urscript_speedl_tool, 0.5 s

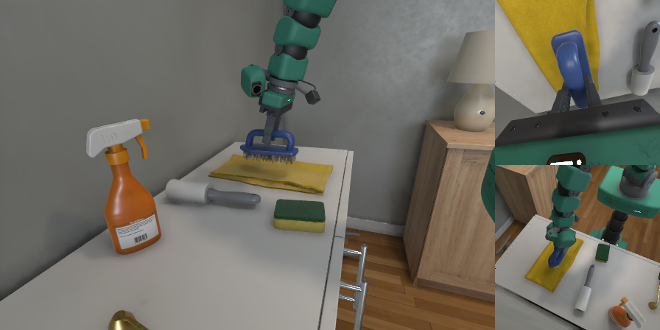R 48 188 658, -24 96 11, -44 0 -90, 26. Camera 302, -2 37 93, 100 5 0

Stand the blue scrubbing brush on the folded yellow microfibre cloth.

speedl(in_tool([0.015, -0.034, 0.072, 0.00, 0.00, 0.01]), a=5)
rq_move(255)
